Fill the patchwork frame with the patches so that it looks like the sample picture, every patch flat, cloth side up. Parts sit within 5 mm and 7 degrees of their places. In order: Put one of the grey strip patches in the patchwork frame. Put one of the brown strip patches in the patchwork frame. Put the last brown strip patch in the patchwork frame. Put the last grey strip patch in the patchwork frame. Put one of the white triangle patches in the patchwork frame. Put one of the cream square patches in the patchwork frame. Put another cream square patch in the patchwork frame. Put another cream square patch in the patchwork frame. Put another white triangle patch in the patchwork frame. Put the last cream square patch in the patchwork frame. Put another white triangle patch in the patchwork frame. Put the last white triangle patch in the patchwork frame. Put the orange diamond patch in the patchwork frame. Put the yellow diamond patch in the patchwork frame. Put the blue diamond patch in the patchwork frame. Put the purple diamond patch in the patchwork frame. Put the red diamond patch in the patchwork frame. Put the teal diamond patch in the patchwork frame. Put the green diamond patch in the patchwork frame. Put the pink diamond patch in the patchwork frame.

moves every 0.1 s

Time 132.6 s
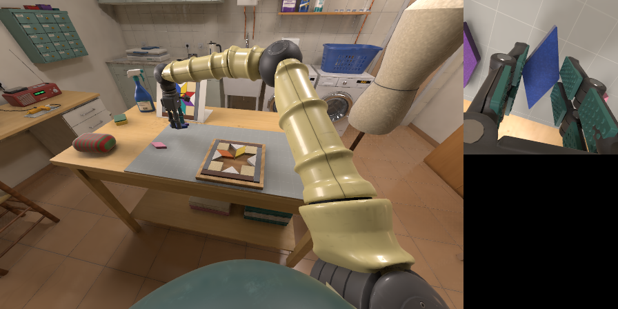C542 R433601429499600502488502401036e536524373 E478541

R540497478499518500500e543480494
R540500477499518499500e542482493
R540500476499518499500e540483492
R540500477499518499500e540484490
R540500477499518500500e539484488
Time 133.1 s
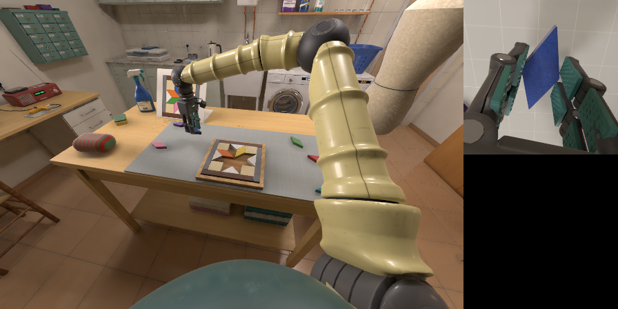C542 R455601417500600502455502411036e559514369 E478541

R540500477499518500500e539486487
R540499477499518499500e538487486
R540499477499518499500e537488485
R540500477500518500500e537488484
R540500477500518500500e537489483
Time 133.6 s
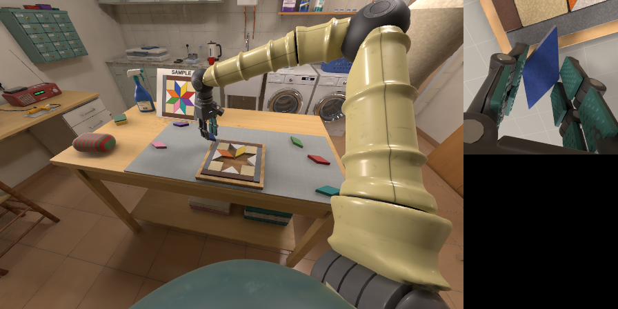C542 R477601404500600502427501431036e581507361 E478541

R540499478499518499500e536491482
R539500478499518499500e536493481
R538501478499518499500e535494481
R535503480499518500500e531496482
R530505483499518500500e526497485
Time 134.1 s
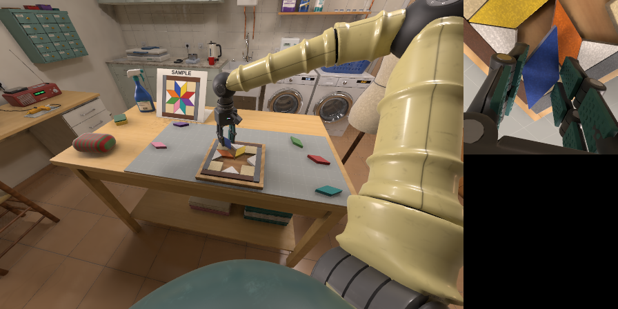C542 R497602393500600501408500460036e600503350 E478541

R520509488500518499500e515498490
R511511493500516499500
R505509497500510499500
R502503499500504500500
hold
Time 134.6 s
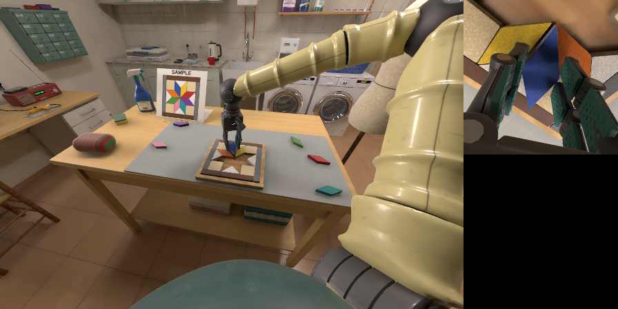C542 R502606390500600501402501478036e605502347 E478541

hold
hold
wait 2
R499501500500501500500
R499503501499501500500
R500504501499501500500
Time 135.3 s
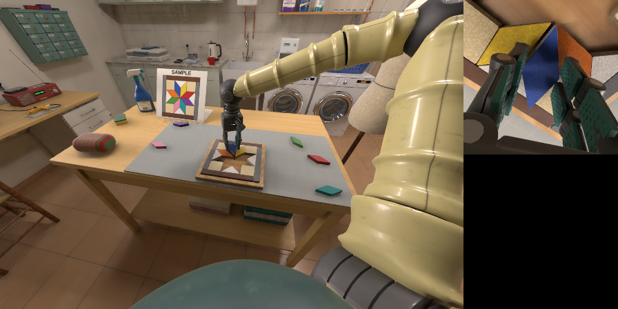C542 R502606391500600501402501479036e604502348 E478541

R500505500
R500505499
R499505500
R499505500
R500505500
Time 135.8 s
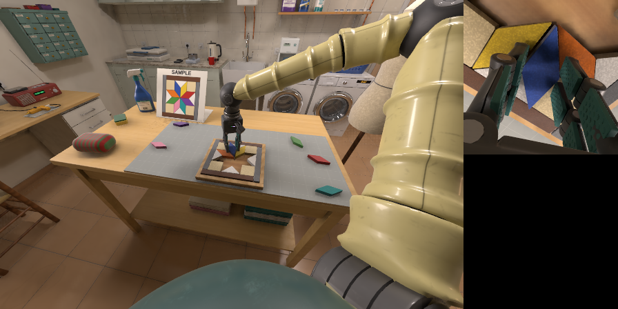C542 R502609391500600500402500480036e603503349 E478541

R500504499
hold
hold
hold
R500499500500500500514
R500499500500500500506
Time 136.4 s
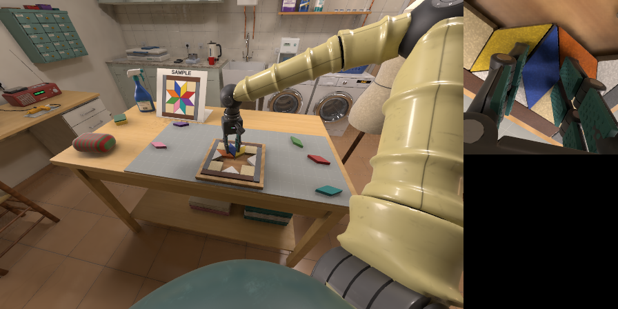C542 R502610391500600500402500480037e603503349 E478541

hold
hold
hold
hold
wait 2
R498490501500497500500
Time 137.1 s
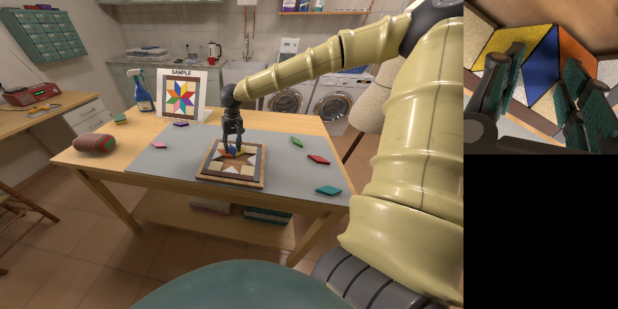C542 R502610391500600500402500479043e603503349 E478541

R494480504500494500505e501498499
R484479513500490500500e490500506
R473486524500485500500e476502514
R464494531500483500500e466505520
R460498533500483500500e461508523
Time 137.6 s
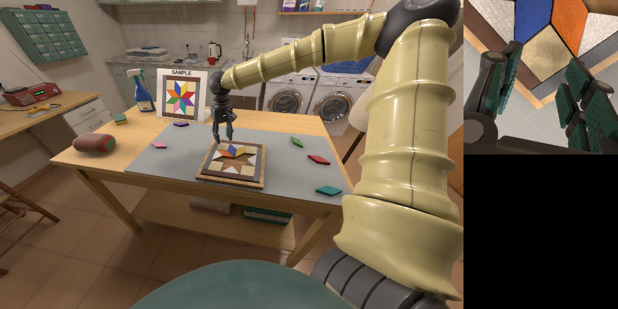C542 R489602402500600500410500456048e595504354 E478541

R460499534501483500500e460511523
R459500534501483501500e460513521
R459501534501483501500e459514520
R460501535501482500500e458515519
R460500535501482500500e458517518
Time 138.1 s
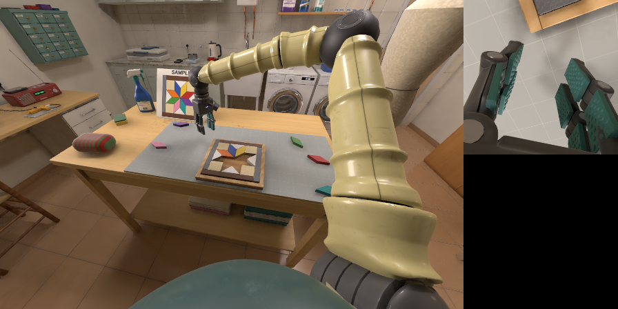C542 R470602419500600500427500432048e572511365 E478541

R459500535501483501500e457519517
R459500535501483501500e456519514
R460500535501483500500e454521513
R459500534501483500500e453523511
R459501534501483501500e451525509
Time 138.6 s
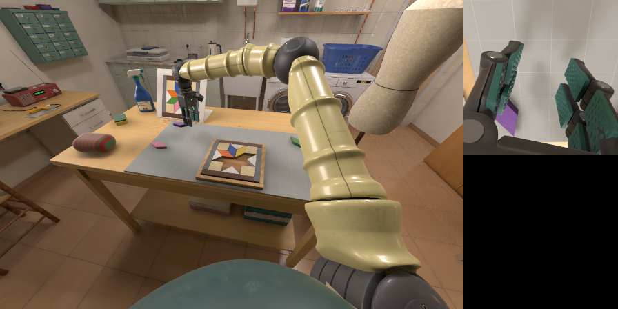C542 R445602439500600499456500410048e546523373 E478541

R459501535502482501500e448527506
R460502534502483500500e445529503
R464506531501483500500
R470511526501483500500
R480516518502483500500
